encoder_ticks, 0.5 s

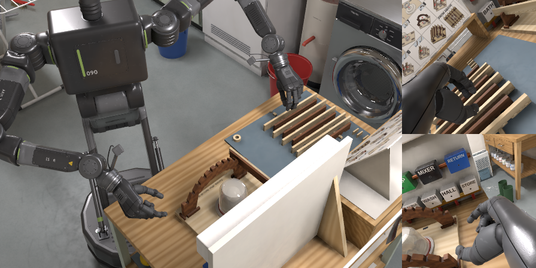R joints 78 27 -93 92 32 -28 120, 555 77 1009, 4 82 -57, 100 -5 0, 30, tips 15 16 124, 15 78 126, 7 44 74, -10 40 66, -21 39 60. L joints 67 126 -100 111 134 -9 -47, 234 606 969, 23 5 -97, -96 -14 -24, 17, tips 14 -31 125, 23 -62 126, 7 -63 126, -10 -40 66, -21 -39 60. Torso joints 346. Base. Camera 1331 5 2107, -67 17 -72, 27 96 -2
2930,2355,987,3100,2413,1728,3415,30,15,16,124,15,78,126,7,44,74,-10,40,66,-21,39,60,2806,3487,908,3316,3575,1946,1515,17,14,-31,125,23,-62,126,7,-63,126,-10,-40,66,-21,-39,60,346,0,0,2048

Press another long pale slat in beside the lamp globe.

2930,2354,987,3099,2413,1728,3415,30,15,16,124,15,79,126,7,44,74,-10,40,66,-21,39,60,2909,3509,745,3262,3567,2033,1531,17,15,-31,124,23,-62,125,7,-63,126,-10,-40,66,-22,-39,60,346,0,0,2048
